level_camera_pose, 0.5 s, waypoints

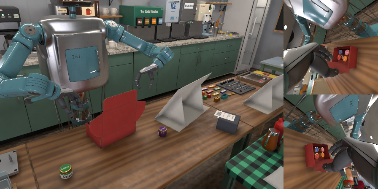R -284 460 765, 40 91 6, 16 -14 98, 43, tips 15 18 124, 21 76 125, 4 76 125. L 31 446 1018, -6 92 -39, 100 9 5, 41, tips 15 -19 124, 21 -74 126, 4 -75 125. Base. Camera 706, 2 44 90, 100 -4 0
R429615441540591506516486598043t500500500i500500500m500500500 L508612505494592461600509505041t500500500i500500500m500500500 B500500500

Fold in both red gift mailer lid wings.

R439617437544589514483493598039t500504500i500497500m500499500 L509616499482589458596506472041
